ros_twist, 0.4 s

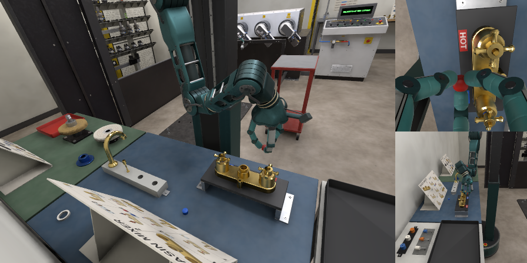R 101 342 185, 0 0 -100, 90 -44 0, 14, tips 0 -14 152, 12 7 152, -15 9 152. Base. Camera 584 503 568, -62 -56 -54, -62 78 -10

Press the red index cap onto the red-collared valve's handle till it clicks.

twist: {linear: {x: 0.101, y: 0.067, z: 0.002}, angular: {x: -0.01, y: 0.00, z: -0.43}}
gripper: {position: 0.000}
thumb: {thumb_x: 0.000, thumb_y: 0.000, thumb_z: 0.000}
index: {index_x: 0.000, index_y: 0.000, index_z: 0.000}
middle: {middle_x: 0.000, middle_y: 0.000, middle_z: 0.000}
cmd_vel: {linear: {x: 0.000, y: 0.000}, angular: {z: 0.000}}
